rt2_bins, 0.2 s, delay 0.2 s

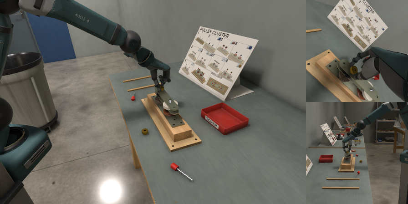R 410 -458 132, 0 0 -100, 59 -81 0, 4, tips -1 33 124, 31 60 125, 6 44 69. Base. Camera -323 -593 505, 84 20 -51, 19 -98 -7

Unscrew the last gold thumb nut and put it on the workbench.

0 128 128 128 128 128 128 209 134 128 128 122 128 128 128 128 128 128 128 128
